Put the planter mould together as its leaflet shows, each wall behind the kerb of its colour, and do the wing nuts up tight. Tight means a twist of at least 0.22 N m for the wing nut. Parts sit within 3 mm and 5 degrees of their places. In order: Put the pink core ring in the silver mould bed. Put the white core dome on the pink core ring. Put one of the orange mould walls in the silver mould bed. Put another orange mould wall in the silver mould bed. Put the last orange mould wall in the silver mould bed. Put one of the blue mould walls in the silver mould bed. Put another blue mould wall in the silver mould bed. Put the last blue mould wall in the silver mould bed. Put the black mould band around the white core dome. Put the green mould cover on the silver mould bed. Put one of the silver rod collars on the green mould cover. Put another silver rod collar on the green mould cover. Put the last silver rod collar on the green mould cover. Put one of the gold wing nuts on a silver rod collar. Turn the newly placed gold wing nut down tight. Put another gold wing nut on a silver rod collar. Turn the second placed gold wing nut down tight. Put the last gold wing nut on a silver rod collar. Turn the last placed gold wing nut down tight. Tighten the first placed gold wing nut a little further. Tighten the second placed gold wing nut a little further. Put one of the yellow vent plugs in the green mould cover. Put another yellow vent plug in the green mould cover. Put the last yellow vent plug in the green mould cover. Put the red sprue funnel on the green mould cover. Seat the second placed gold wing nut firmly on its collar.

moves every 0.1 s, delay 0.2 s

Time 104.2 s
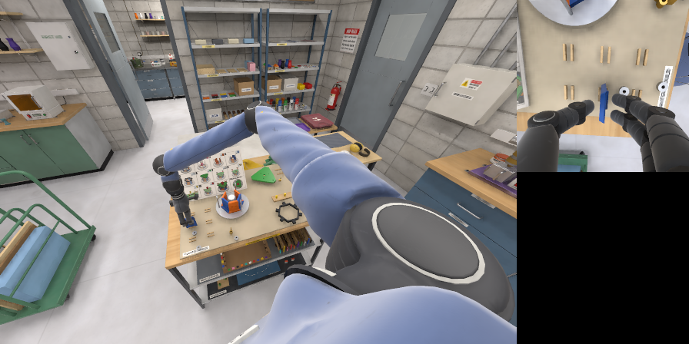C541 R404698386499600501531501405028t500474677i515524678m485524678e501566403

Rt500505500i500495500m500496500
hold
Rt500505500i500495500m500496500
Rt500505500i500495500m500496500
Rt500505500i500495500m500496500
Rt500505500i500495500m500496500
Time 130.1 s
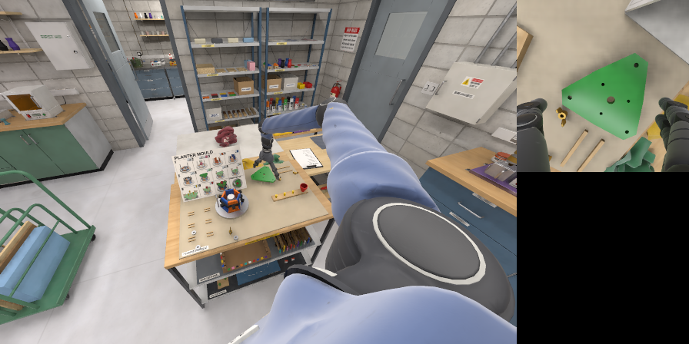C541 R512701487500600500426499567152t500397670i515602672m485601672e568563405

R499513497
R499512497
R499509498
R500506498
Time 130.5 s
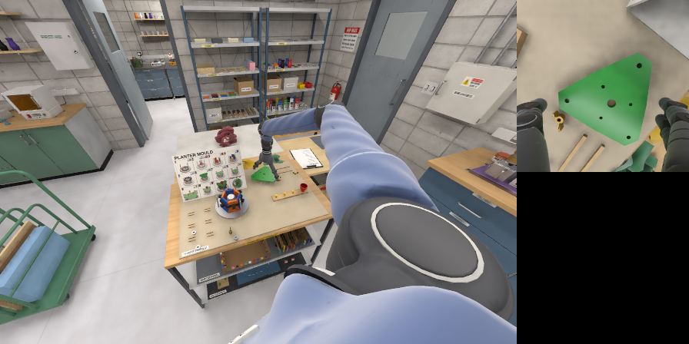C541 R511706486500600500426500567152t500397670i515602672m485601672e566567406

R500502498
hold
hold
hold
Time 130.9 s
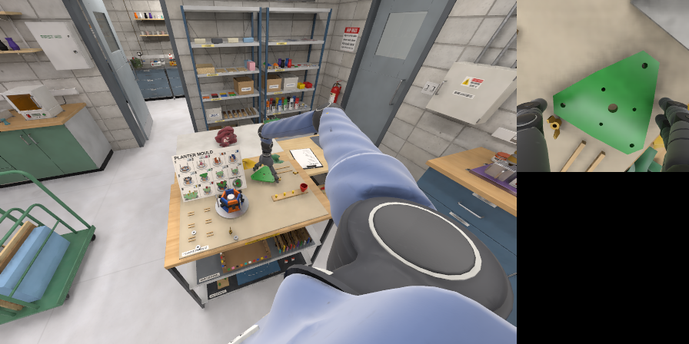C541 R511709486500600500426499567152t500397670i515602672m485601672e565568406

Rt500506504i500494504m500496503
hold
Rt500506504i500493504m500495504
Rt500505503i500493504m500494504
Rt500505503i500493503m500493504
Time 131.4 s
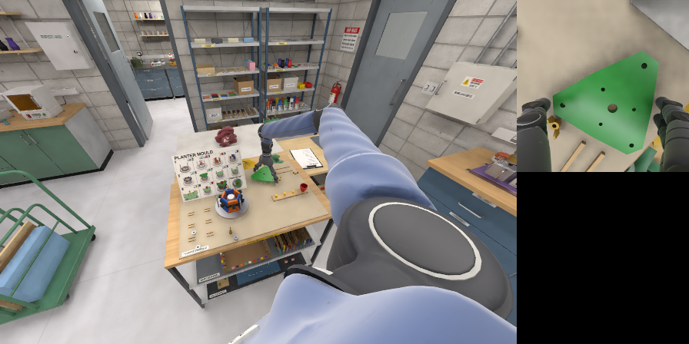C541 R511709486500600500426499567152t500403674i515595676m485597675e566568406

Rt500504502i500493502m500491503
Rt500504501i500498501m500492501
Rt500500499i500500501m500499500
Rt500509503i500494502m500495502
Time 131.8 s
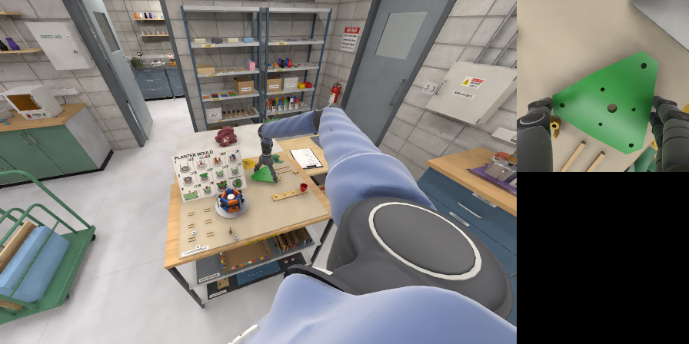C541 R511709486500600500426499567152t500405675i515591678m485590678e565568406

Rt500517506i500486504m500488505
Rt500523507i500482505m500482506
Rt500523507
Rt500526508i500481505m500480505
hold
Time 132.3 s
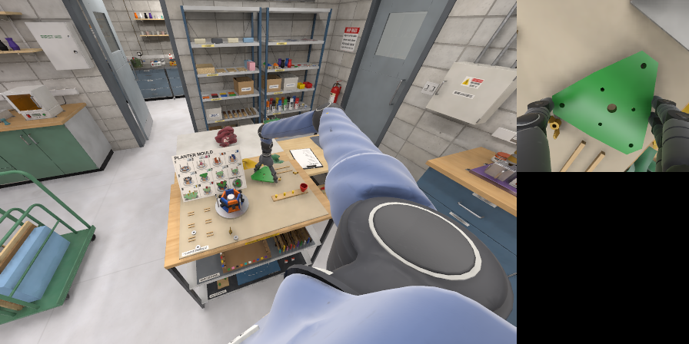C541 R511709486500600500426500567152t500407676i515589678m485589678e565568406

hold
R500489498
R500480498e499493501
R500478499e498491501
R500483498
R501490498
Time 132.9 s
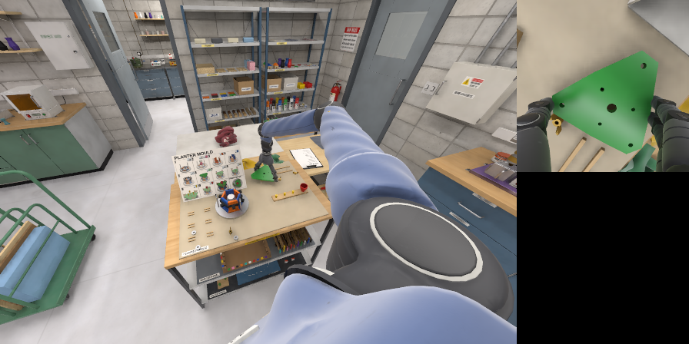C541 R511705486500600501426499567152t500407676i515589678m485588678e567564405

hold
hold
hold
R500484498
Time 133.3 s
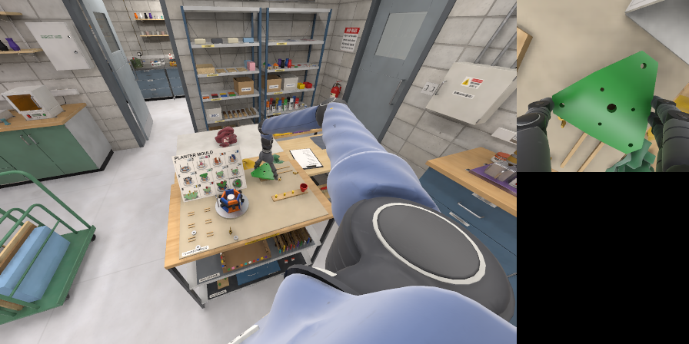C541 R511702486500600501426499567152t500407676i515589678m485588678e568564405

R500469498
R499456498
R499451497
R495453493e503481500
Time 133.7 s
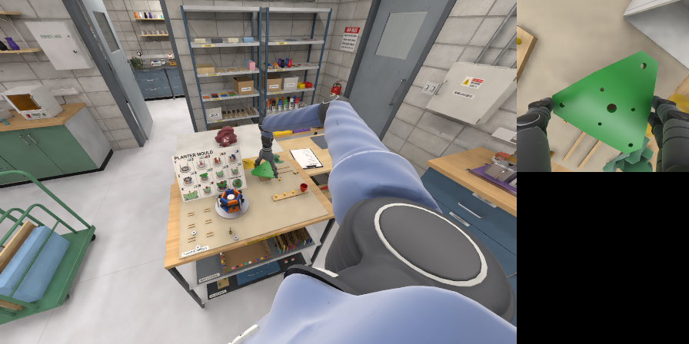C541 R511692486500600501426499567152t500407676i515589678m485588678e572558404

R491461487e502483500
R482473477e501489500
R475485468
R468493458
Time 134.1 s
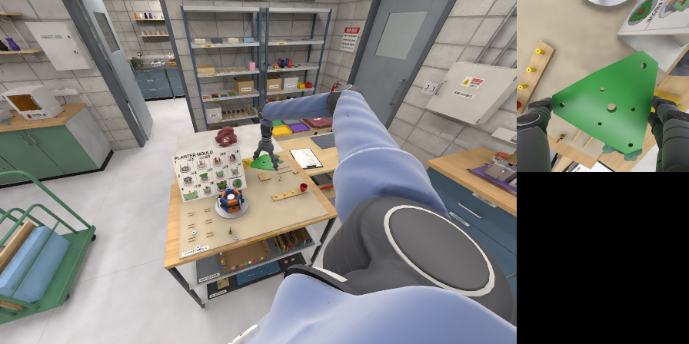C541 R509677483499600501426499567152t500407676i515589678m485588678e577551403

R464496452
R461496450e492500502
R461497450e488500503
R461496450e484499504
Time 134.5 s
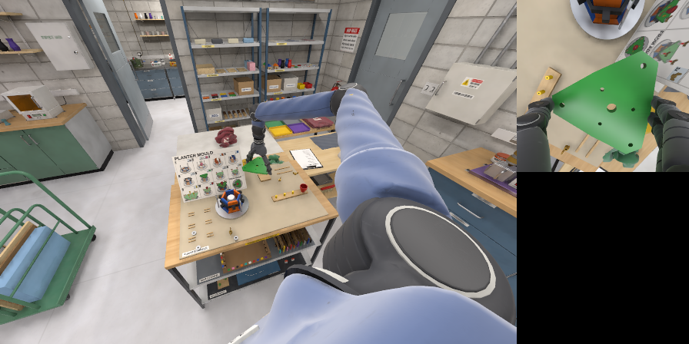C541 R495675464500600501426499567152t500407676i515589678m485588678e577550403

R462496449499500500500
R462497450500500500500
R463499450e477504504
R465497454e476501505
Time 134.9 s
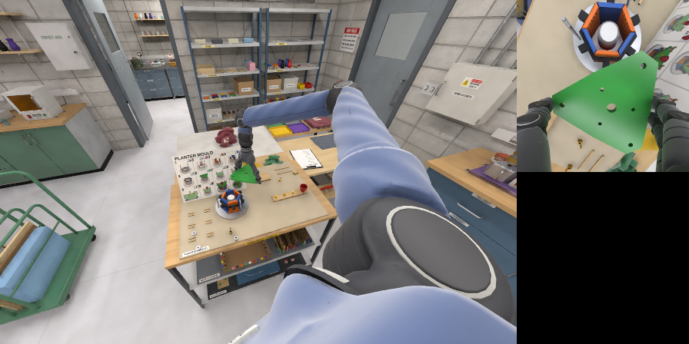C541 R478675443500600502426499567152t500407676i515589678m485588678e571551405

R468496458e476502504
R475500468499500500500
R484507477
R491506488
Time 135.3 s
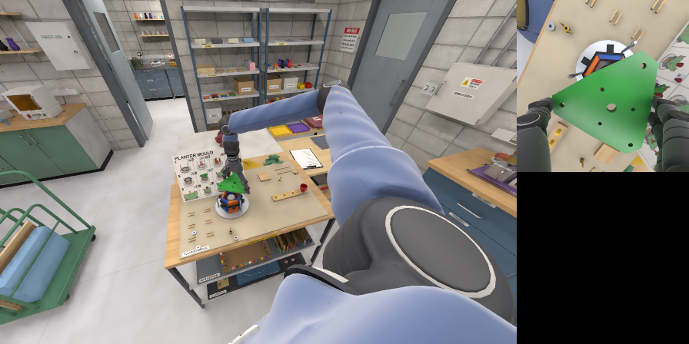C541 R463673423501600502426500567152t500407676i515588678m485588678e562548407

R497510494
R500506497
hold
hold
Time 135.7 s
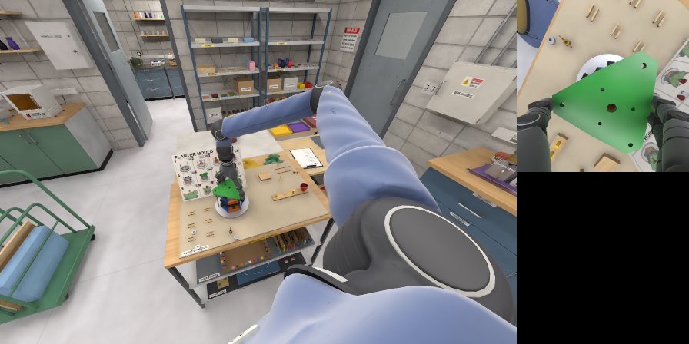C541 R460677420501600501426500567152t500407676i515588678m485588678e559551408

hold
hold
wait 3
R500502499
R500506499
